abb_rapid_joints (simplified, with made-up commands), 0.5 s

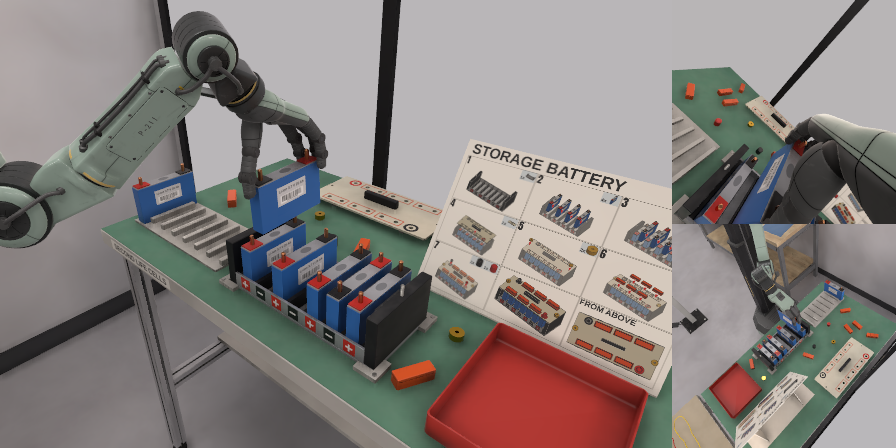R joints 43 31 102 24 -99 -34, 593 -349 1094, 5 -7 -100, 100 2 5, 115, tips 19 -19 144, 27 127 147, 6 142 144, -16 129 144. Torso joints 730. Base. Camera 49 -851 1414, 71 50 -49, 58 -81 2
MoveAbsJ [43.1,30.7,102.1,24.1,-98.7,-34.2], v10, fine, tool0;
g_MoveTo 115.2;
Set_thumb [19.4,-18.8,143.6];
Set_index [27.2,127.3,146.5];
Set_middle [5.6,142.0,143.7];
Set_ring [-16.4,129.2,144.1];
Set_torso [730.0];
Set_base [0.0,0.0,0.0];

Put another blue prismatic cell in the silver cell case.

MoveAbsJ [50.2,33.7,88.3,28.1,-89.6,-44.2], v200, fine, tool0;
Set_thumb [16.2,-14.5,143.5];
Set_index [26.1,129.4,145.5];
Set_middle [6.6,125.0,147.7];
